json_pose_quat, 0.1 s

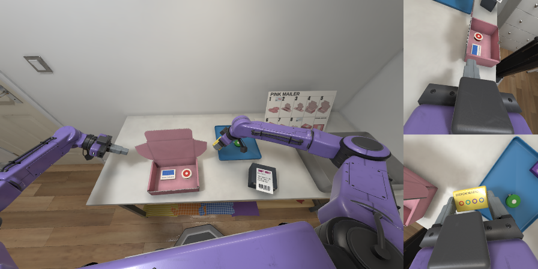R 538 -187 128, 32 25 -91, 62 -78 0, 74. L 524 290 183, -12 -83 -54, -99 8 11, 0. Base. Head -9 50. Camera 126 -13 727, 63 -10 -77, -16 -99 0
{"right": {"position": [0.538, -0.187, 0.128], "rotation": [0.067, -0.924, -0.322, -0.196], "gripper": 0.074}, "left": {"position": [0.524, 0.290, 0.183], "rotation": [0.382, 0.615, -0.626, 0.289], "gripper": 0.000}, "base": [0.000, 0.000, 0.000], "head": [-0.163, 0.881]}

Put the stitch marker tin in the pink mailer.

{"right": {"position": [0.486, -0.158, 0.127], "rotation": [0.049, -0.953, -0.219, -0.204], "gripper": 0.064}, "head": [-0.162, 0.881]}
